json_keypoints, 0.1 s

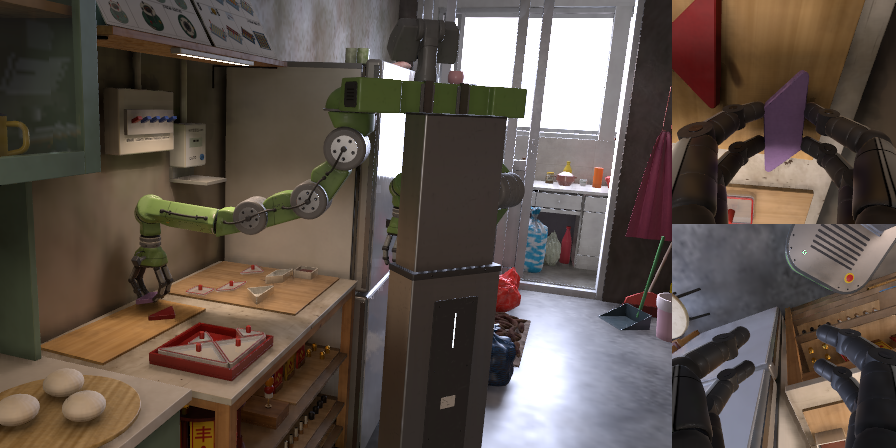R 326 -145 109, 0 0 -100, -46 89 0, 60, tips 18 -38 147, 18 37 147, -18 37 147, -18 -38 147. L 412 651 42, 0 1 -100, 64 77 1, 32, tips 18 24 146, 18 -24 146, -18 -25 146, -18 23 146. Base. Camera -1296 929 616, 87 -45 -20, -45 -89 5
{"right": {"points": [326.3, -145.2, 229.5, 344.5, -180.6, 109.5, 308.2, -109.6, 109.5], "thumb": [18.4, -38.3, 146.7], "index": [18.4, 37.4, 146.8], "middle": [-18.4, 37.4, 146.8], "ring": [-18.4, -37.7, 146.8]}, "left": {"points": [412.0, 650.7, 162.0, 428.9, 671.3, 42.2, 395.7, 631.6, 41.9], "thumb": [18.3, 23.8, 146.2], "index": [18.4, -24.0, 146.1], "middle": [-18.4, -24.6, 146.0], "ring": [-18.4, 23.4, 146.1]}, "base": [0.0, 0.0, 0.000]}

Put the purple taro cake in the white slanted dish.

{"right": {"points": [326.1, -145.8, 229.5, 344.3, -181.2, 109.4, 307.8, -109.9, 109.6], "thumb": [18.4, -38.1, 146.7], "index": [18.4, 37.8, 146.8], "middle": [-18.4, 37.8, 146.8], "ring": [-18.4, -38.0, 146.8]}, "left": {"points": [420.8, 621.0, 184.8, 432.9, 635.6, 64.9, 409.0, 607.6, 64.7], "thumb": [18.3, 12.7, 142.7], "index": [18.4, -6.9, 140.7], "middle": [-18.4, -9.8, 141.6], "ring": [-18.4, 8.4, 141.5]}, "base": [-0.1, 0.0, 0.000]}
